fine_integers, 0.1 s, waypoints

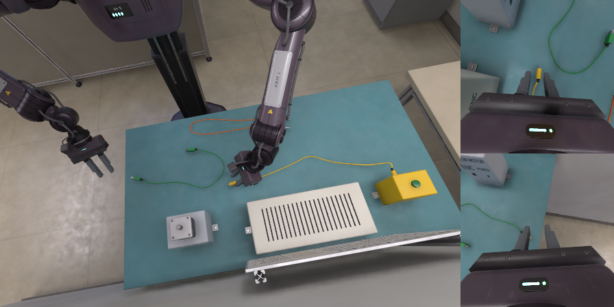R 468 -254 147, 60 16 -79, 26 -97 0, 30. L 561 192 66, 8 -49 -87, -99 -16 0, 27. Base. Camera 789 204 873, -38 -2 -92, 16 98 -9
46793,-25397,14670,-28693,-3783,-9884,3014,56142,19229,6559,20935,-17778,5609,2659,0,0,0

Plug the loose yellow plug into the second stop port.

46749,-25333,14696,-28690,-3786,-9887,3014,55857,18244,5370,20497,-18186,5471,2659,2,9,2
